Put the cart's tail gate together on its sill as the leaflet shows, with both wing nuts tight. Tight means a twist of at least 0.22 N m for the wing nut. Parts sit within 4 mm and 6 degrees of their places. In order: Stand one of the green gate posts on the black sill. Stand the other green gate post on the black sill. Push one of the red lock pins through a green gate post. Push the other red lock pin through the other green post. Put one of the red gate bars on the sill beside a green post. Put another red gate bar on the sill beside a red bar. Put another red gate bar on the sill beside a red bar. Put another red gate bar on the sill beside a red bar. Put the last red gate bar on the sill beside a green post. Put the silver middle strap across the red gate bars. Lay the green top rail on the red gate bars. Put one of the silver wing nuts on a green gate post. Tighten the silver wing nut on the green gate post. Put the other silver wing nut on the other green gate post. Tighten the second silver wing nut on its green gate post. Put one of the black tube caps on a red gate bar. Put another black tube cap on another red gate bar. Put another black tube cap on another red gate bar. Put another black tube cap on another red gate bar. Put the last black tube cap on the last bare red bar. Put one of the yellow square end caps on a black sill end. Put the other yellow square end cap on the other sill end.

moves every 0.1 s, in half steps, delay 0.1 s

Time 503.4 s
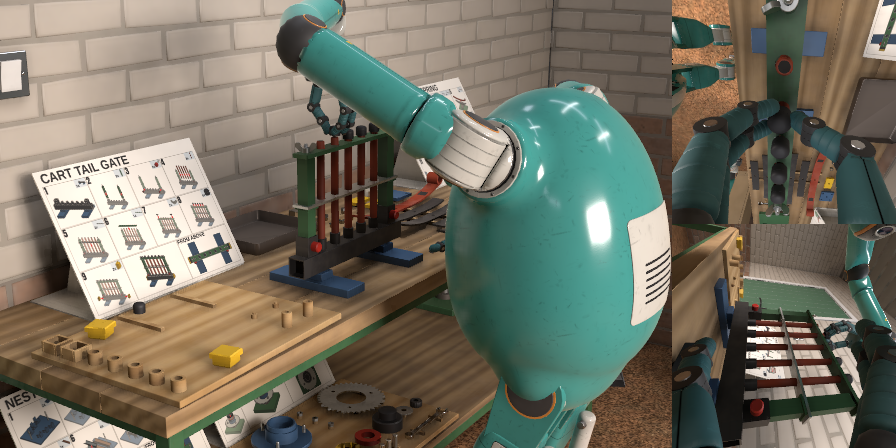C516 R558641749425479437528404498126t500425646i512574647m488574647e632587802 L497589732504600500419504558011t500513645i512488646m488482646e486541659

L500500500
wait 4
L499502502
L499504502
L499506502
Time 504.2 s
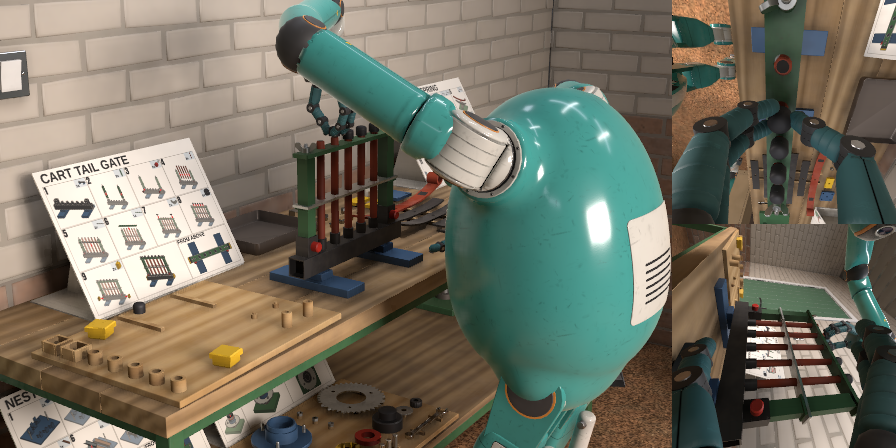C516 R558641749425479437528404498126t500425646i512574647m488574647e632587802 L497590732505600500419504558011t500513645i512488646m488482646e486541659

L500504500
L500504500
L498504499
L498504499
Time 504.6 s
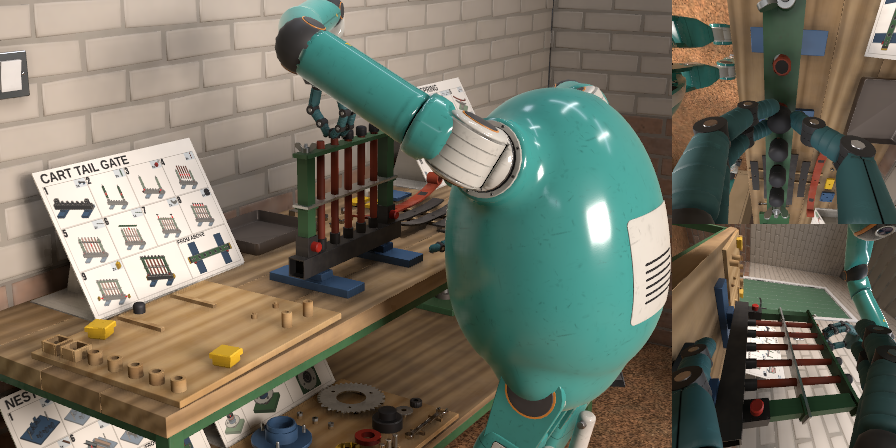C516 R558641749425479437528404498126t500425646i512574647m488574647e632587802 L497591732505600500419504558011t500513645i512488646m488482646e486542659

L500504500
L502504501
hold
L502502501
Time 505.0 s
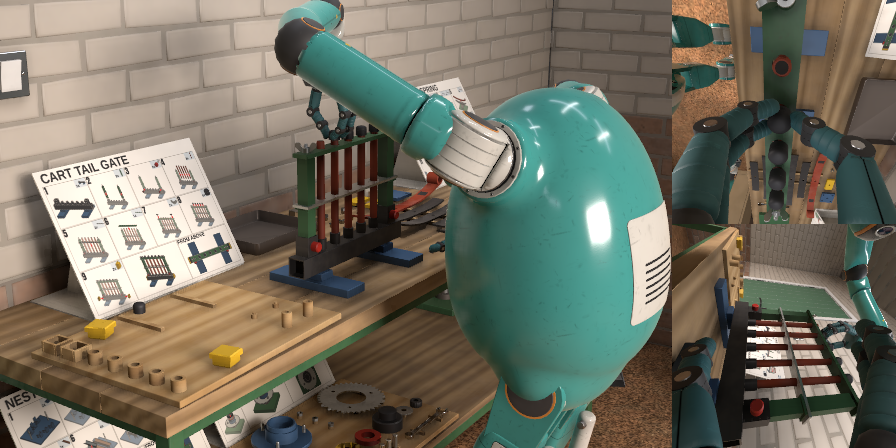C516 R558641749425479437528404498126t500425646i512574647m488574647e632587802 L497592732505600500419504558011t500513645i512488646m488482646e486542659

hold
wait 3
L498502499
L498504499
hold
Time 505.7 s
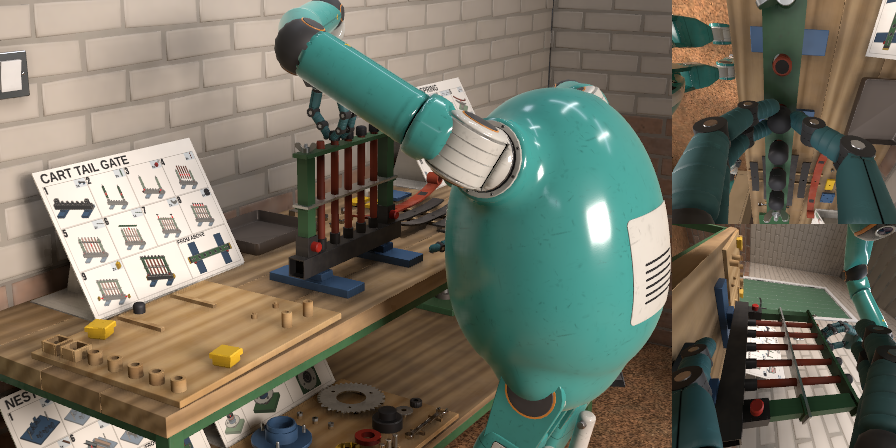C516 R558641749425479437528404498126t500425646i512574647m488574647e632587802 L497592732505600500419504558011t500513645i512488646m488482646e486542659

L500502500
L500504500
L498504499
L498506499
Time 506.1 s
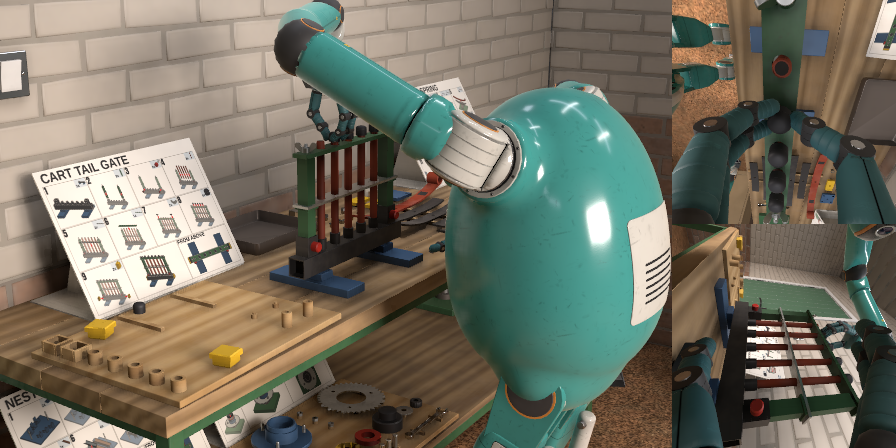C516 R558641749425479437528404498126t500425646i512574647m488574647e632587802 L497593732505600500419504558010t500513645i512488646m488482646e485542659

L500506500
L500506500
L500508500
L499508502
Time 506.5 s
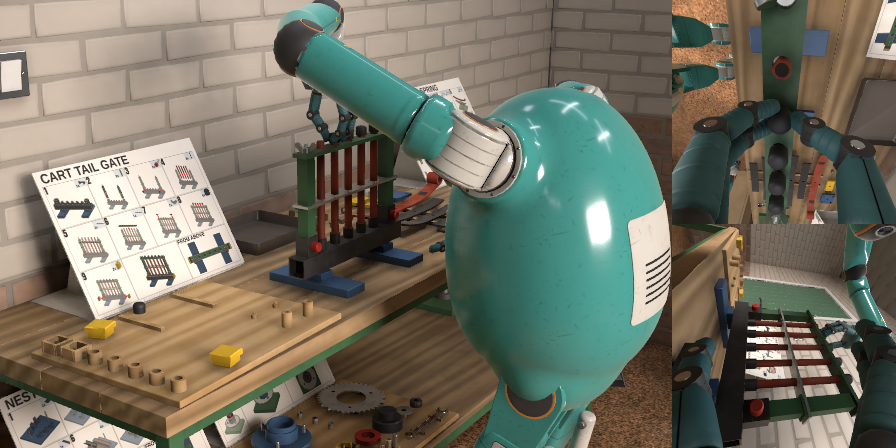C516 R558641749425479437528404498126t500425646i512574647m488574647e632587802 L497593732505600500419504558010t500513645i512488646m488482646e485543659

L499510502
L502512501
L502512501
L499514502
hold
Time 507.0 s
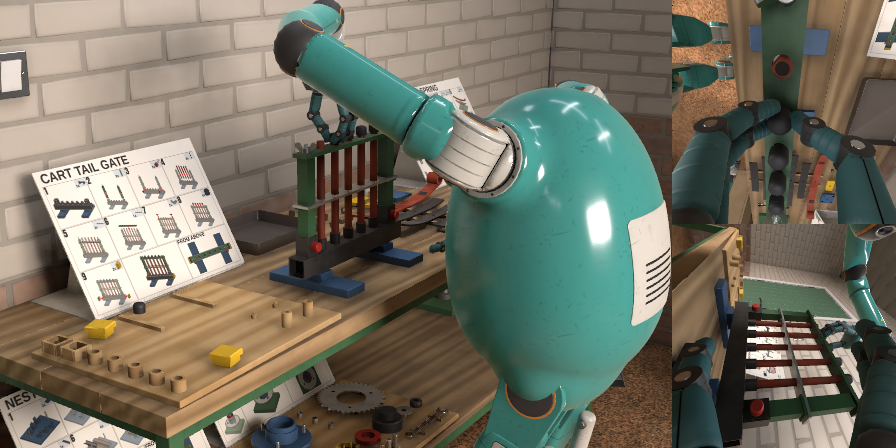C516 R558641749425479437528404498126t500425646i512574647m488574647e632587802 L497594732505600500419504558010t500513645i512489645m488483646e485543659

hold
L499514502
hold
Li500507497m500518493
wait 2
L499510502
L499504502t500486494i500506498m500516494
L499502502t500494498i500503499m500508498
Lt500501500i500499500m500500501
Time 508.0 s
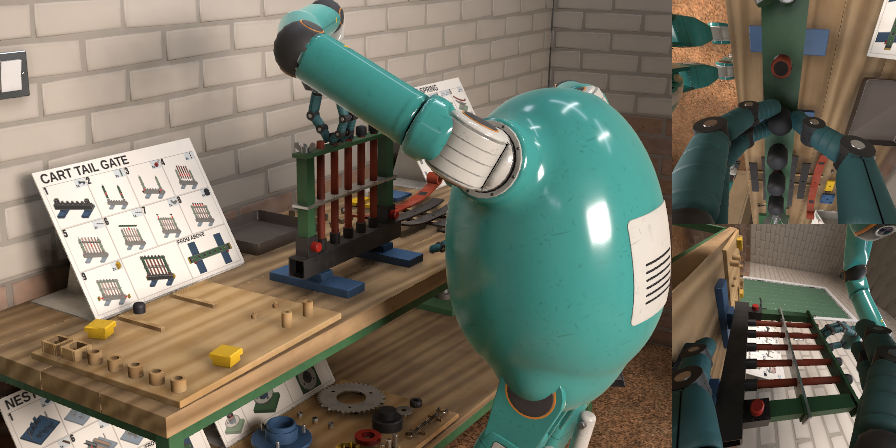C516 R558641749425479437528404498126t500425646i512574647m488574647e632587802 L497594733505600500419505558010t500513645i512489645m488483646e485543659

Lt500502500i500498500m500499500
Lt500503500i500497500m500497500
Lt500503500i500496500m500497500
Lt500509500i500491501m500493500
Li500489501m500492500
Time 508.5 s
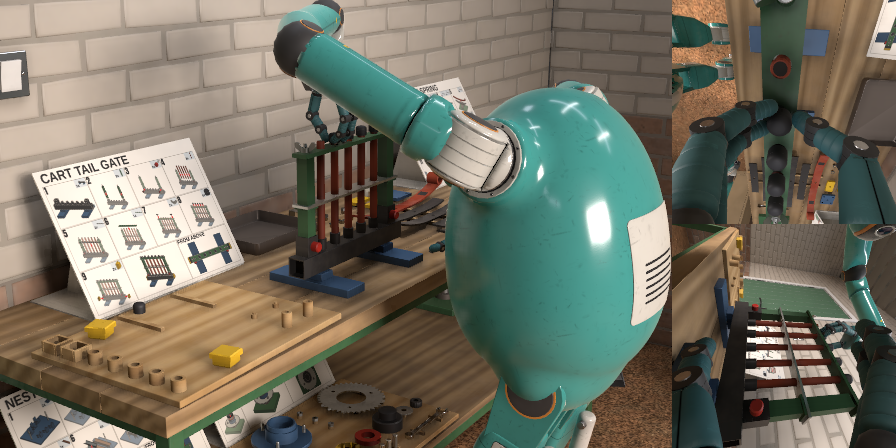C516 R558641749425479437528404498126t500425646i512574647m488574647e632587802 L497594733505600500419504558017t500516645i512486645m488479646e485543659

Li500489501m500494500
Li500495501m500499500
Lt500504500i500497500m500501500
L500496500t500505500i500497500m500499500
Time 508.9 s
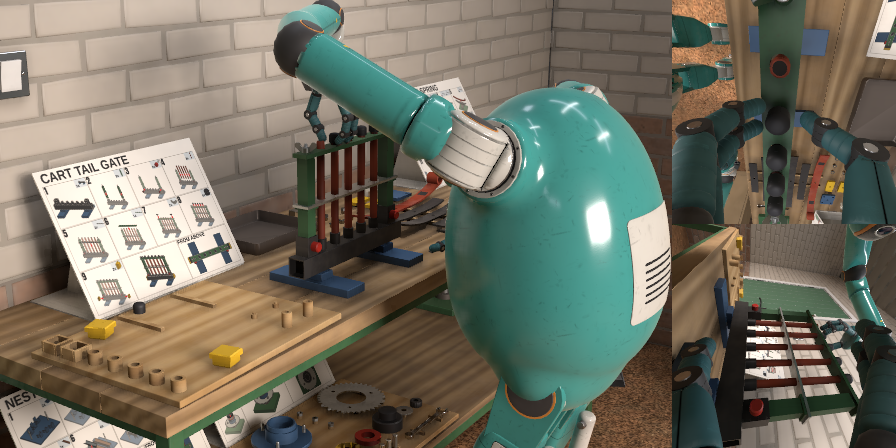C516 R558641749425479437528404498126t500425646i512574647m488574647e632587802 L497594733505600500419504558033t500524645i512475646m488472646e485543659

L500492500m500499500
L500492500
L500496500
hold
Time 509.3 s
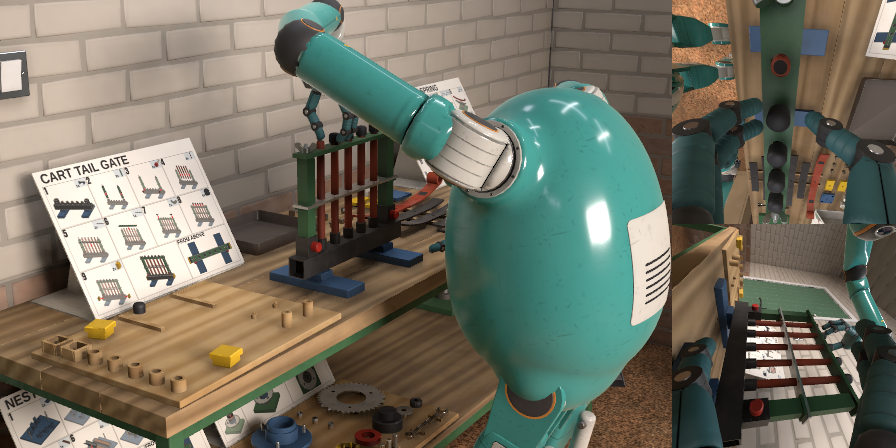C516 R558641749425479437528404498126t500425646i512574647m488574647e632587802 L497593733505600500419504558039t500529645i512472646m488472646e485542659

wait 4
L499502502
hold
hold
hold
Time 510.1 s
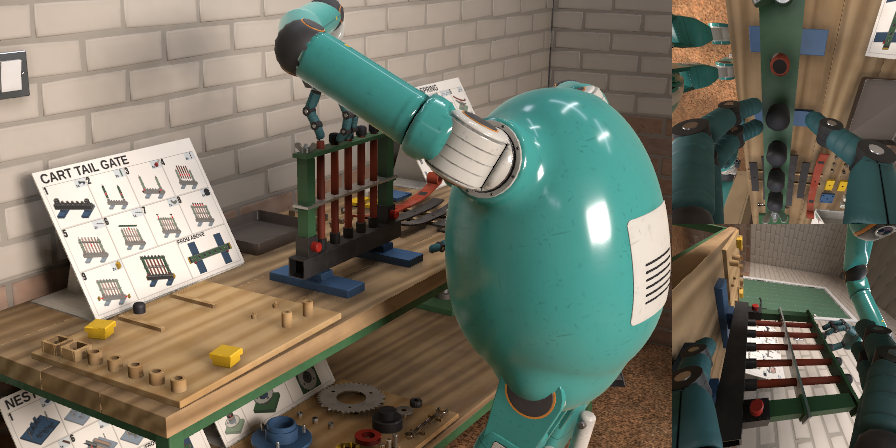C516 R558641749425479437528404498126t500425646i512574647m488574647e632587802 L497592733505600500419504558040t500529645i512472646m488472646e486542659

L500494500
L500488500
L501480498
L501476498
L500470497
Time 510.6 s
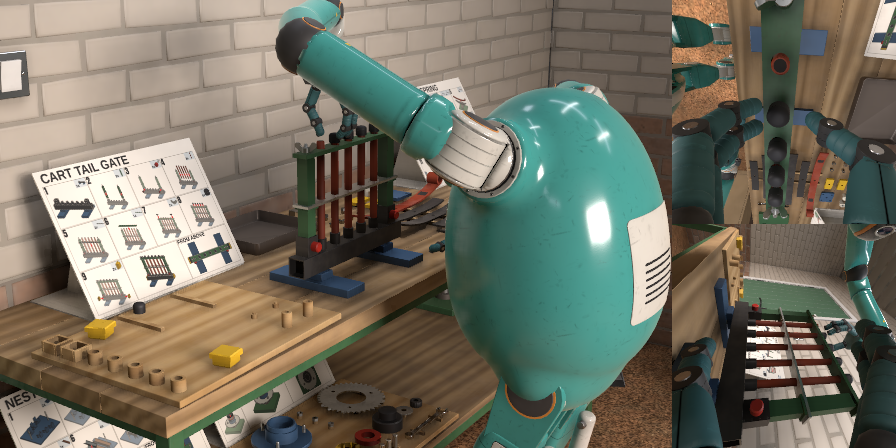C516 R558641749425479437528404498126t500425646i512574647m488574647e632587802 L497590733505600500419504558040t500529645i512472646m488472646e486542659

L494472492
L478478480
L461486466500500503500
L445496453
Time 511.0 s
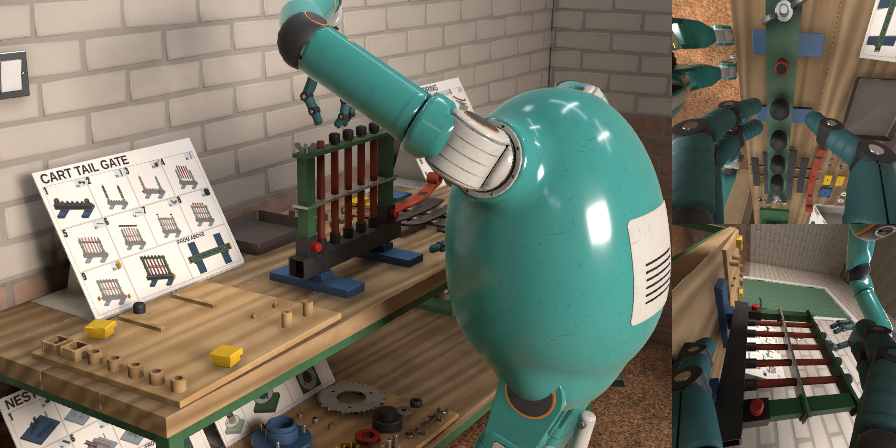C516 R558641749425479437528404498126t500425646i512574647m488574647e632587802 L495584731505600500419504558040t500529645i512472646m488472646e486539657

L435502444500500503500
L430504440
L430502438500500503500
L431500439499500504500
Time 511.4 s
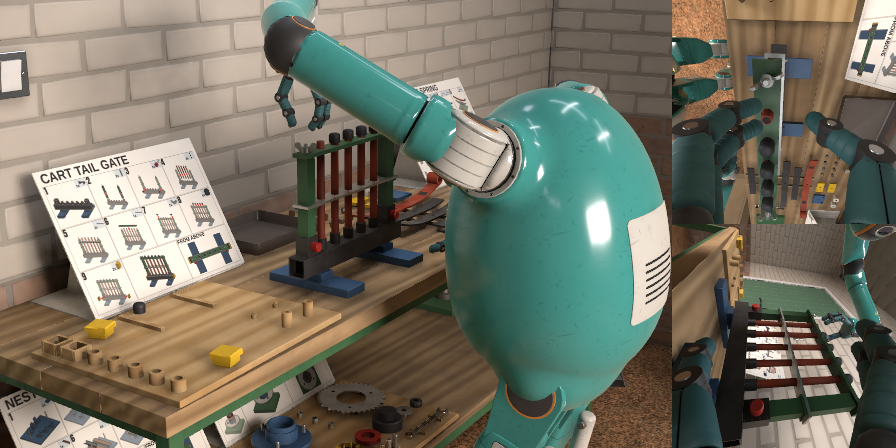C516 R558641749425479437528404498126t500425646i512574647m488574647e632587802 L482584719503600500419502558040t500529645i512472646m488472646e481541646

L430498440
L432504444e491504454
L436514448500500503500
L440530454
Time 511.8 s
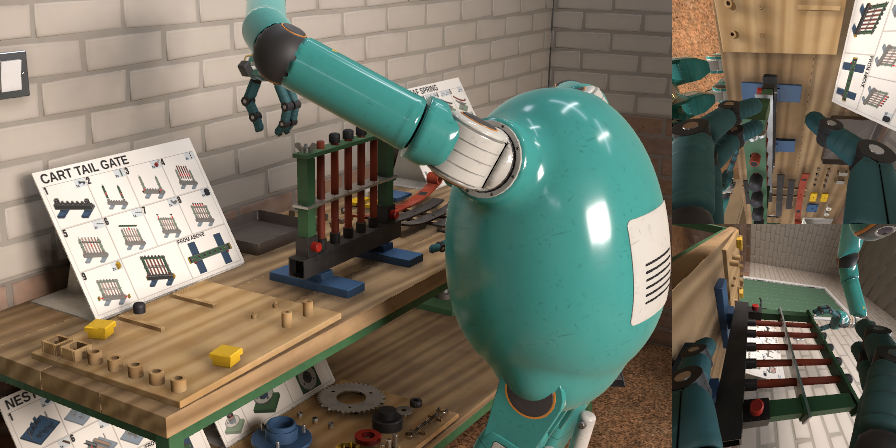C516 R558641749425479438528404498126t500425646i512574647m488574647e632587802 L466584706501600500419501558040t500529645i512472646m488472646e478542634

L439544461
L438556465
L438560468
L440562472
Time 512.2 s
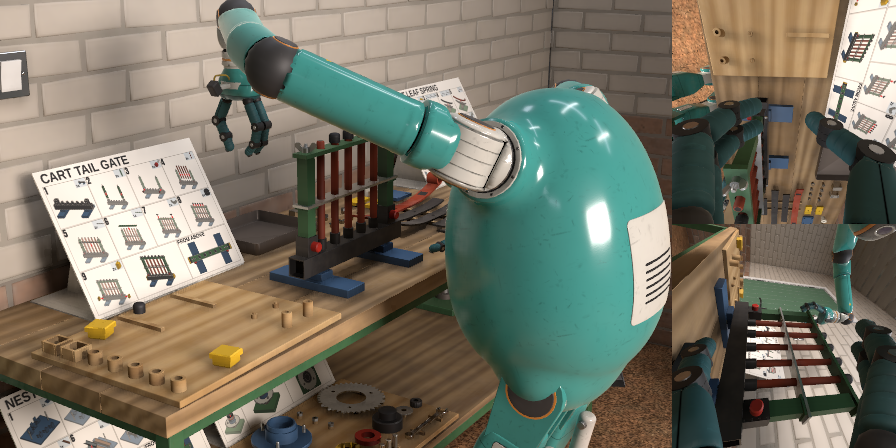C516 R558641749425479437528404498126t500425646i512574647m488574647e632587802 L453593697500600500419500558040t500529645i512472646m488472646e476548627

L443562475
L443562472
L442564470
L439562471
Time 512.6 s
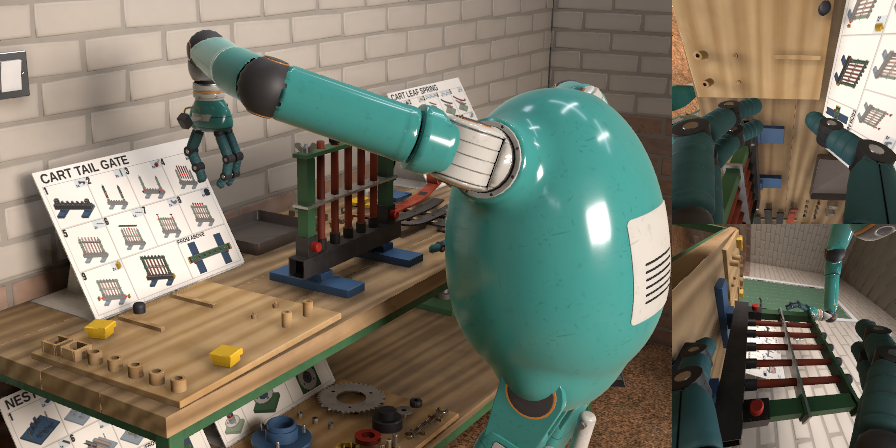C516 R558641749425479437528404498126t500425646i512574647m488574647e632587802 L440607691500600500419500558040t500529645i512472646m488472646e473555624

L436562474
L439560474
L440560472499500502500
L443558472
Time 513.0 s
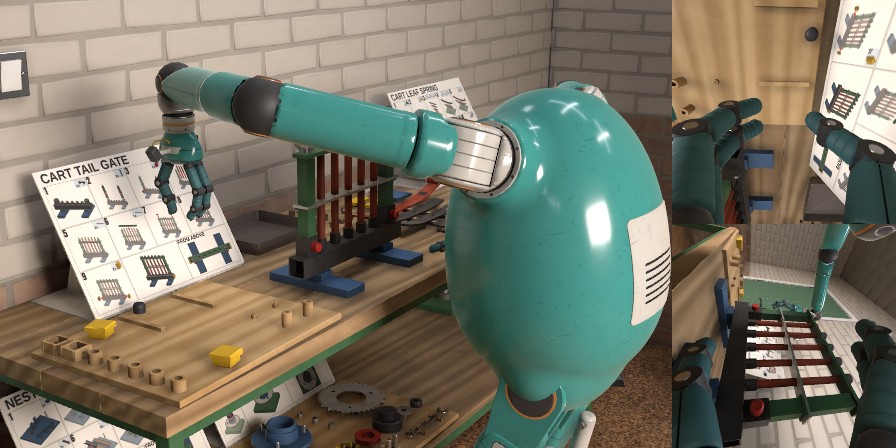C516 R558641749425479437528404498126t500425646i512574647m488574647e632587802 L427620684501600500419500558040t500529645i512472646m488472646e471562624

L445560473
L453556475
L467554481
L474550487
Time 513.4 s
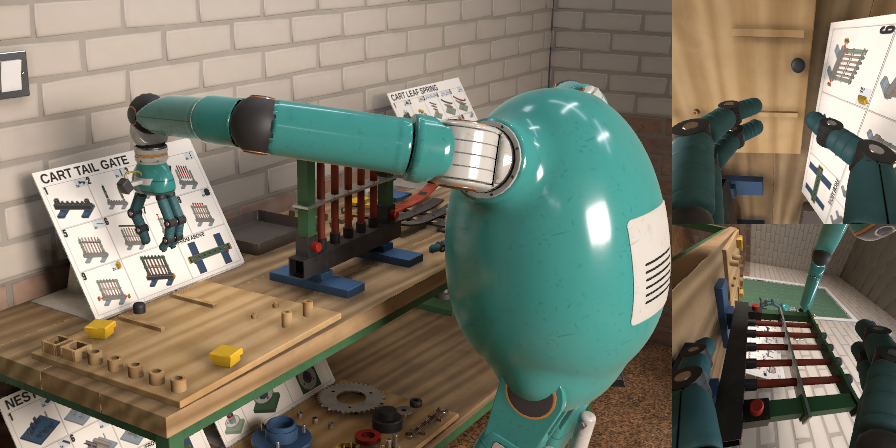C516 R558641749425479437528404498126t500425646i512574647m488574647e632587802 L415633678500600500419501558040t500529645i512472646m488472646e469570627

L481548495
L484544495
L485544496
L485542496
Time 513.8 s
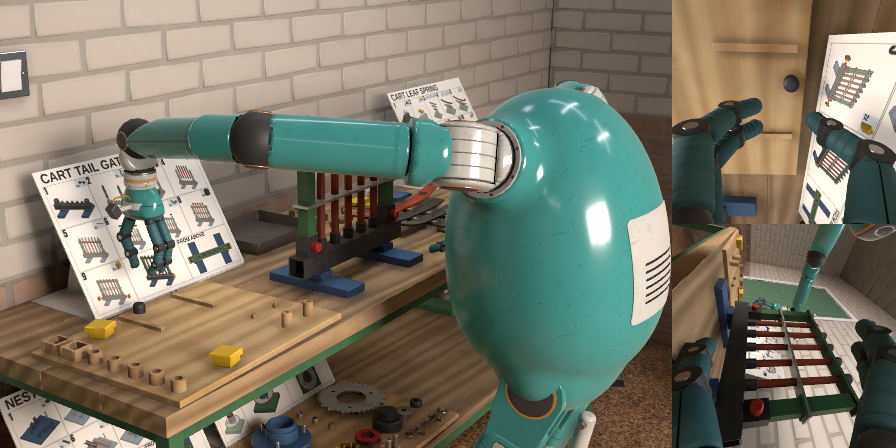C516 R558641749425479437528404498126t500425646i512574647m488574647e632587802 L411644676500600500419500558040t500529645i512472646m488472646e469576630

L487540497
L490528497
L494518498
L496508499
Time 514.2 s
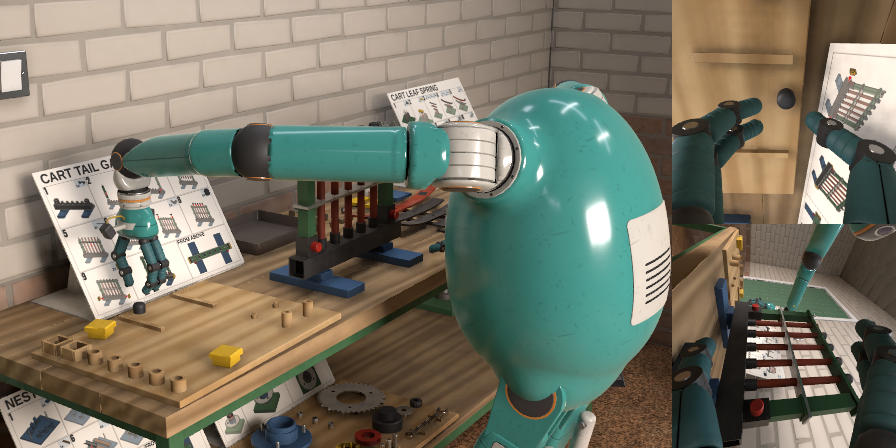C516 R558641749425479437528404498126t500425646i512574647m488574647e632587802 L408652675500600500419500558040t500529645i512472646m488472646e469582634

hold
hold
hold
L500502500i500501500
L500504500
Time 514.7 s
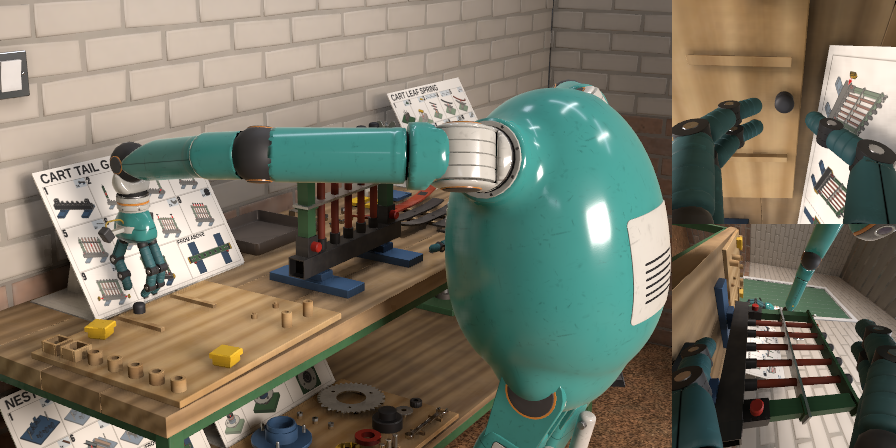C516 R558641749425479437528404498126t500425646i512574647m488574647e632587802 L407653675500600500419500558040t500529645i512472646m488472646e469583634

L499508502
L499510502
L500512503
L499512502t500498500i500501500m500501500
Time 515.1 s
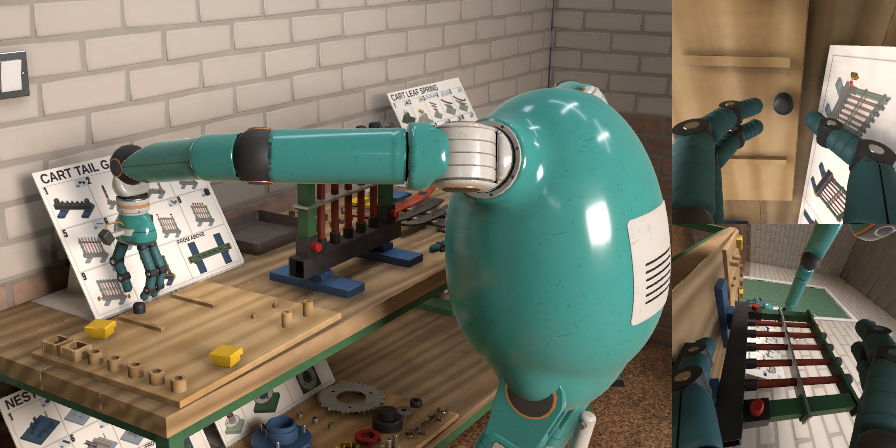C516 R558641749425479437528404498126t500425646i512574647m488574647e632587802 L407654676500600500419500558039t500529645i512472646m488472646e469583635

L497512500t500494499i500504499m500505499
L498512499t500498500i500502500m500502500
L500512500t500495499i500505499m500505499
L499512502t500502501i500498501m500498501
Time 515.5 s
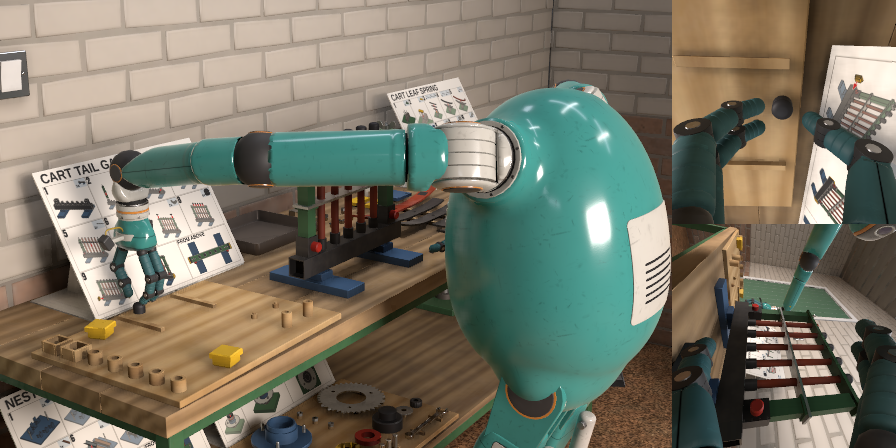C516 R558641749425479437528404498126t500425646i512574647m488574647e632587802 L407657676500600500418500558033t500525645i512475646m488475646e469585636

L499512502i500498501m500498501
L499510502
L500510500i500499500m500499500
L500510500
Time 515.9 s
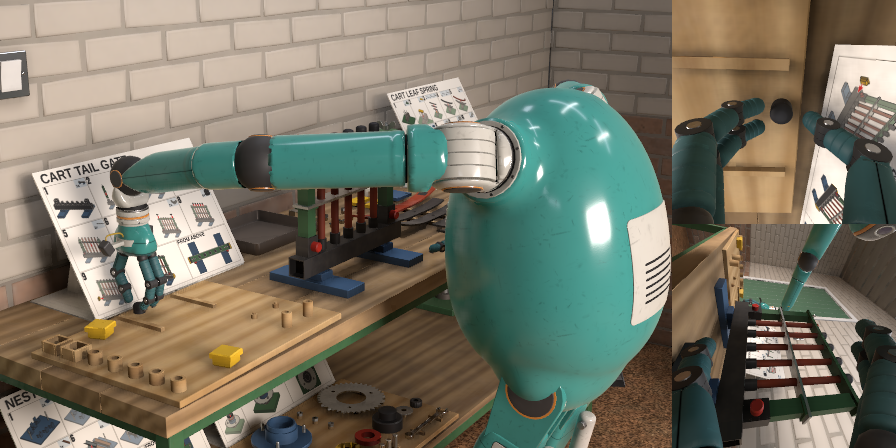C516 R558641749425479437528404498126t500425646i512574647m488574647e632587802 L407659676500600500419500558036t500527645i512474647m488474647e469587637

L500508500
L500506500
L500506500
hold
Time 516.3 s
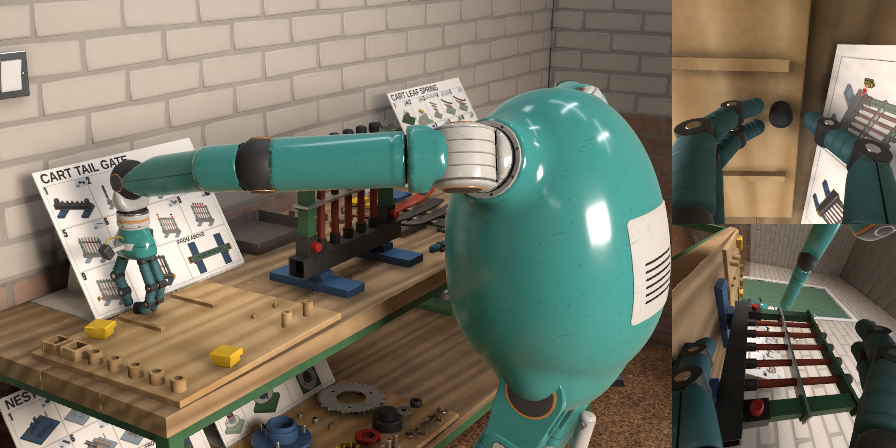C516 R558641749425479437528404498126t500425646i512574647m488574647e632587802 L407661676500600500419500558036t500527646i512474646m488474647e469588638

hold
hold
Lt500495500i500505500m500505500
hold
Lt500495500m500505500
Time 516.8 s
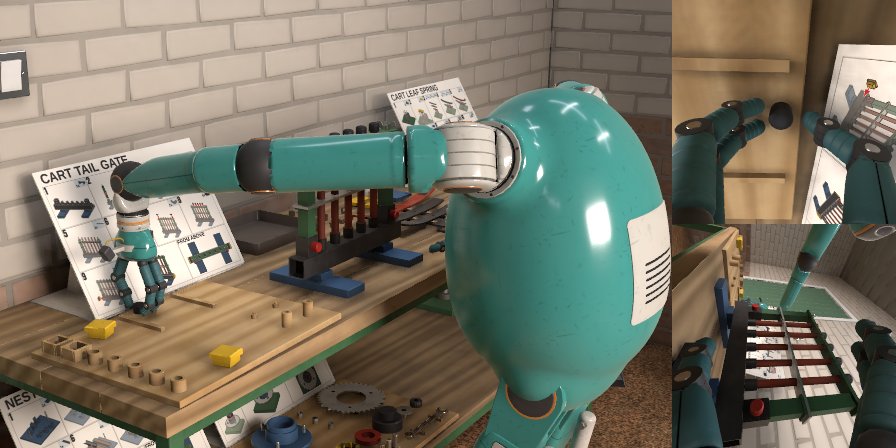C516 R558641749425479437528404498126t500425646i512574647m488574647e632587802 L407662676500600500419500558032t500525646i512475646m488476647e469588638

Lt500495500i500505500m500505500
Lt500495500i500505500m500505500
Lt500495500i500505500m500505500
Lt500495500i500505500m500505500
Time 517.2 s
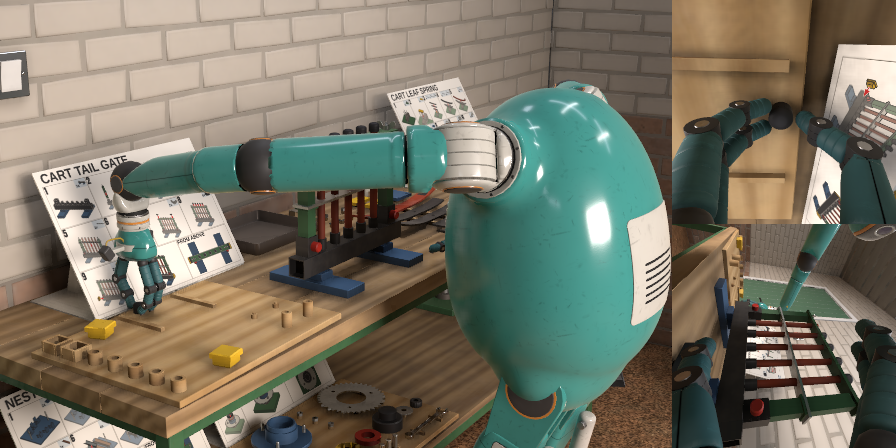C516 R558641749425479437528404498126t500425646i512574647m488574647e632587802 L407662676500600500419500558021t500519646i512481646m488481647e469588638

Lt500495500i500505500m500505500
Lt500499500i500501500m500505500
Lt500496498i500503499m500503499
Lt500489495i500508497m500508497
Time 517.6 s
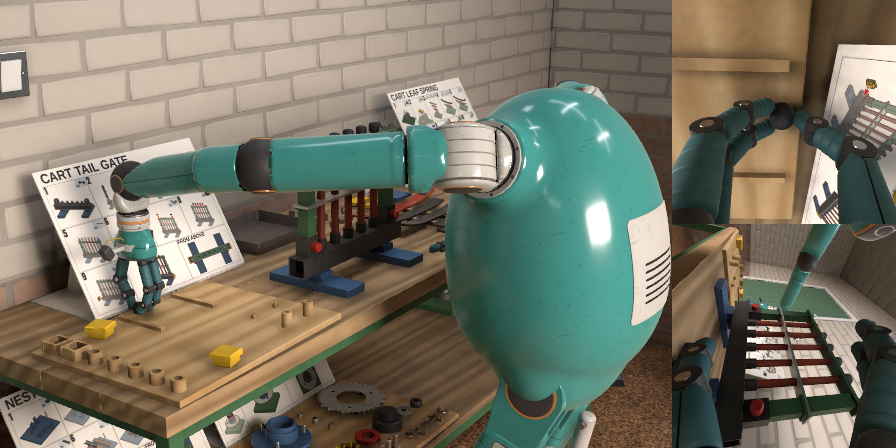C516 R558641749425479437528404498126t500425646i512574647m488574647e632587802 L407662676500600500419500558016t500517646i512483647m488485647e469588638

Lt500481491i500513494m500512494
Lt500483493i500513495m500512495
hold
hold
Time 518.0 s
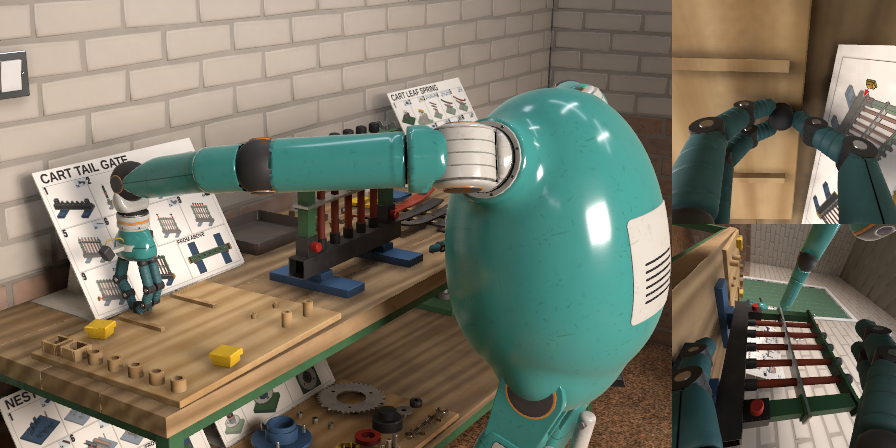C516 R558641749425479437528404498126t500425646i512574647m488574647e632587802 L407662676500600500419500558012t500515645i512484646m488486646e469588638

hold
L500496500
L500492500
L498486499
L500482497
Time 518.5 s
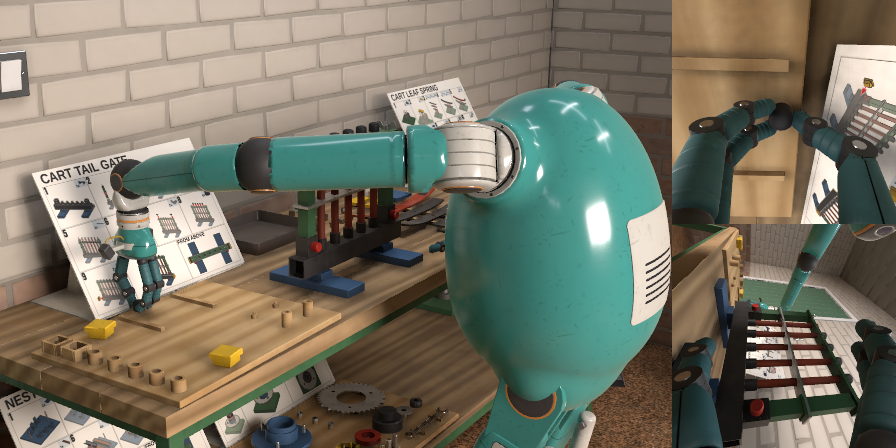C516 R558641749425479437528404498126t500425646i512574647m488574647e632587802 L407660676500600500419500558012t500515645i512484646m488486646e469588638

L501478498
L500476500
L505470504
L509462508501500498500
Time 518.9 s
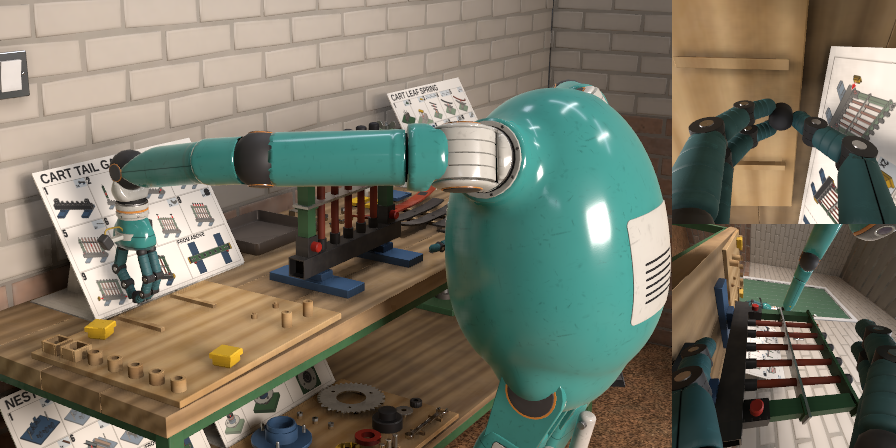C516 R558641749425479437528404498126t500425646i512574647m488574647e632587802 L407656676500600500419500558012t500515645i512484646m488486646e469585636

L517448511
L526434516e499450479
L533426519
L538424520
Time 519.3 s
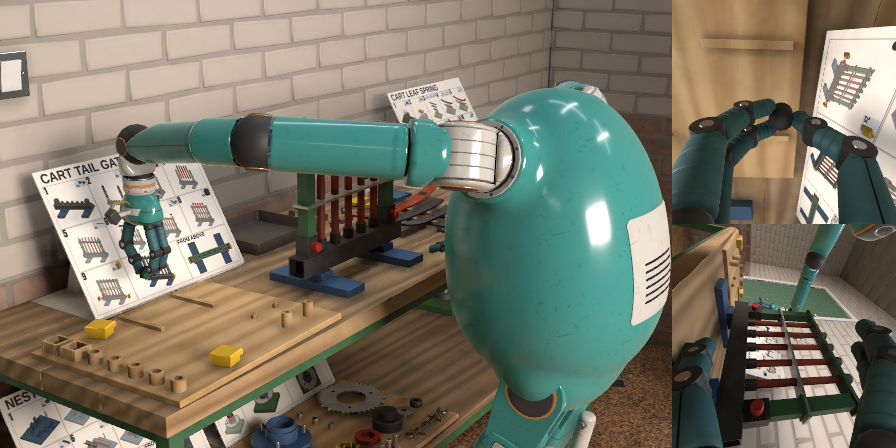C516 R558641749425479437528404498126t500425646i512574647m488574647e632587802 L411643679500600500419500558012t500515645i512484646m488486646e469577632

L538426520
L538428523
L541426523
L545422524
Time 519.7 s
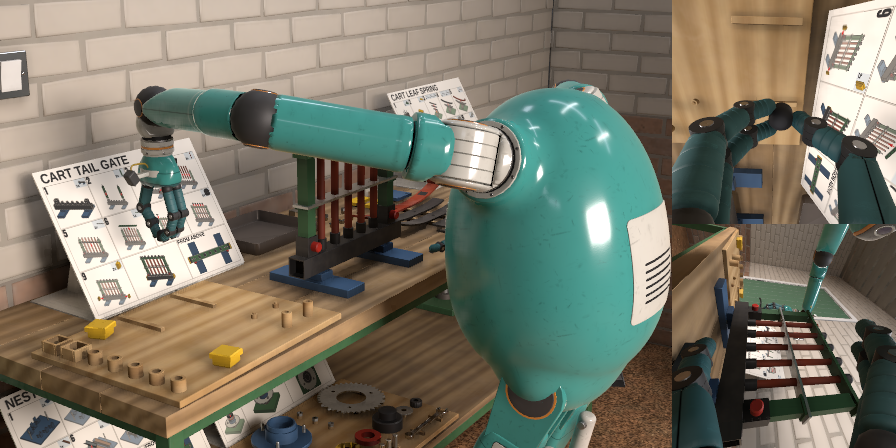C516 R558641749425479437528404498126t500425646i512574647m488574647e632587802 L419627684500600500419500558012t500515645i512484646m488486646e470567628

L544424525
L543432527
L548440526
L557442525
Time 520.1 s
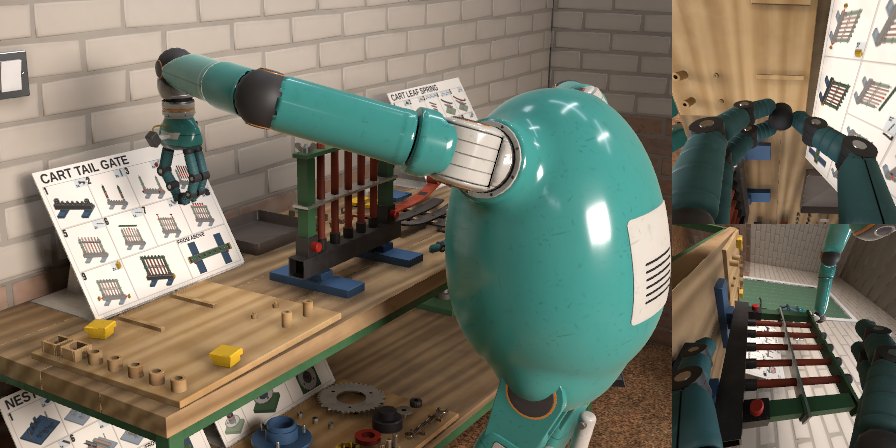C516 R558641749425479437528404498126t500425646i512574647m488574647e632587802 L429611689500600500418500558012t500515645i512484646m488486646e472559628

L562444525
L564448526
L563450528
L566448530
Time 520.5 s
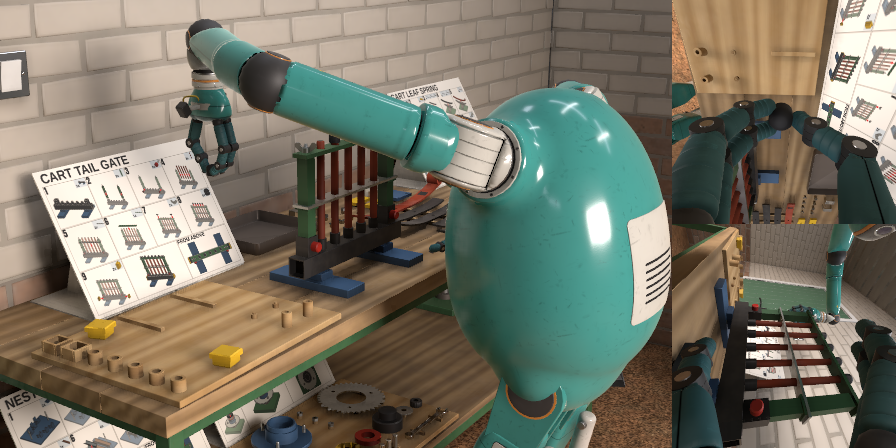C516 R558641749425479437528404498126t500425646i512574647m488574647e632587802 L443599695500600500418500558012t500515645i512484646m488486646e474552627

L567446531e514464514
L566448530
L567456531
L569462533
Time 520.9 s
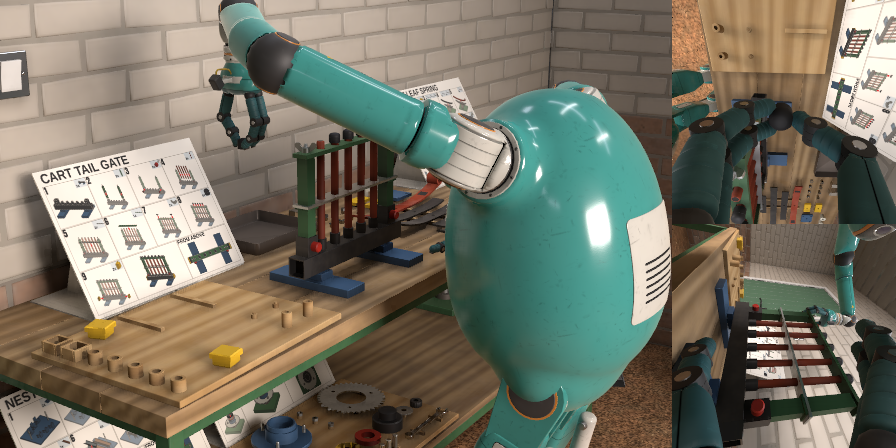C516 R558641749425479437528404499126t500425646i512574647m488574647e632587803 L457588702500600500418500558012t500515645i512484646m488486646e476545630

L569474536
L572482538
L574490539
L574496542
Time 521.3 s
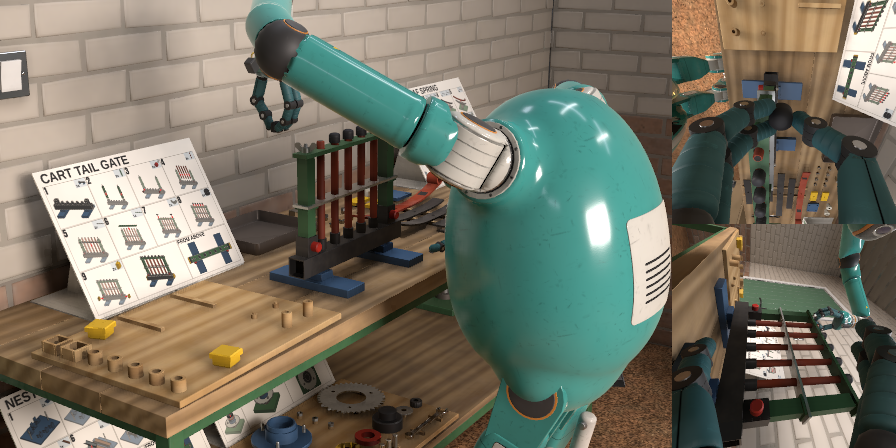C516 R558641749425479437528404498126t500425646i512574647m488574647e632587803 L473582709500600500418500558012t500515645i512484646m488486646e479541636

L567502539
L558504537
L544508531
L531510525
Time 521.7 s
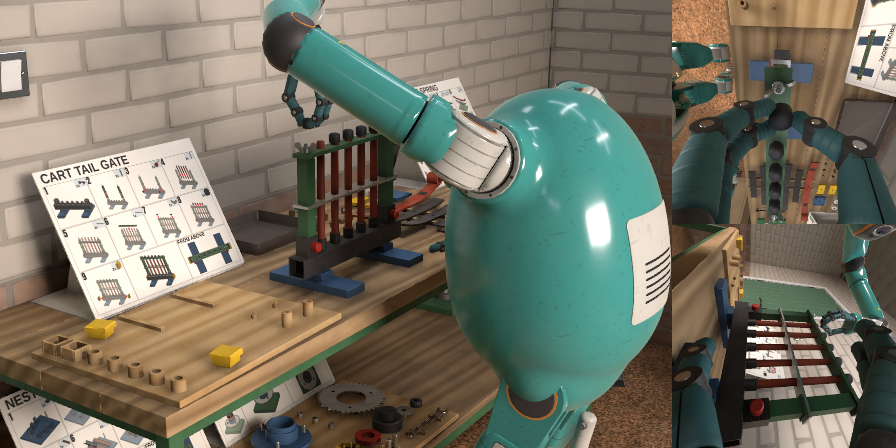C516 R558641749425479437528404498126t500425646i512574647m488574647e632587803 L487583718500600500419500558012t500515645i512484646m488486646e482539644

L519512518
L510510513e507498511
L505508509
L503504505
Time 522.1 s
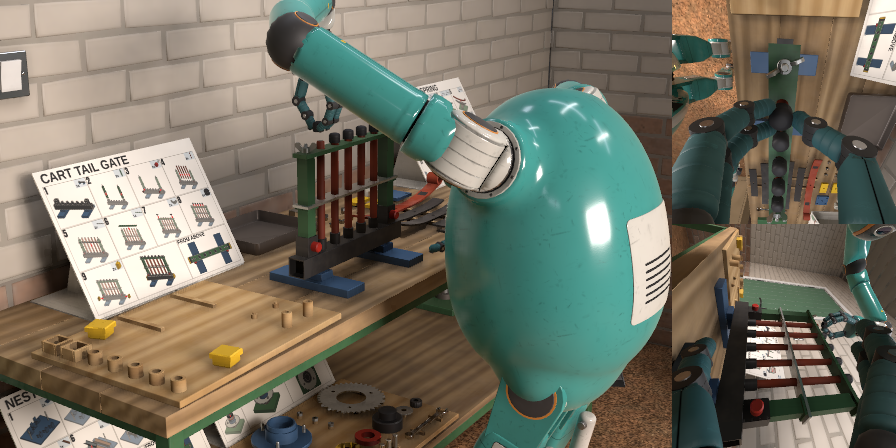C516 R558641749425479437528404498126t500425646i512574647m488574647e632587803 L491585722500600500419500558012t500515645i512484646m488486646e483539648

hold
L500500500
hold
hold
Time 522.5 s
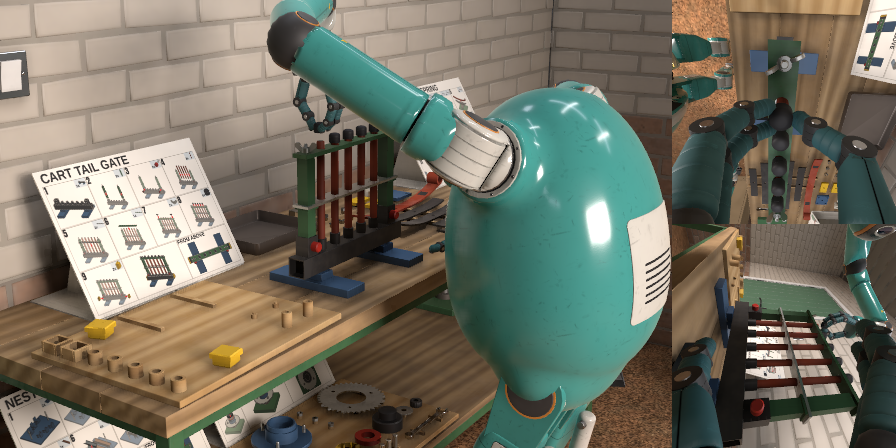C516 R558641749425479437528404498126t500425646i512574647m488574647e632587802 L491586722500600500418500558012t500515645i512484646m488486646e483539648

hold
L500502500
L502502501
L502504501
L503506503
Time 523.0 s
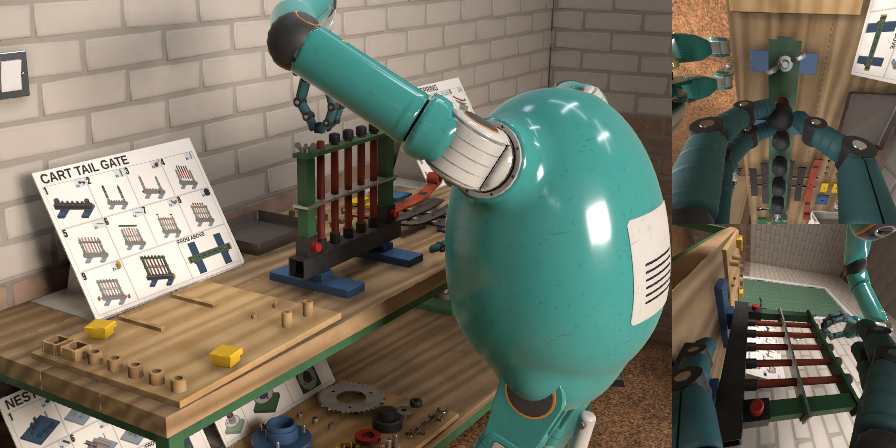C516 R558641749425479437528404498126t500425646i512574647m488574647e632587802 L491586722500600500418500558012t500515645i512484646m488486646e483539648

L500508503
L499508502
L499506502
L502506501500500497500
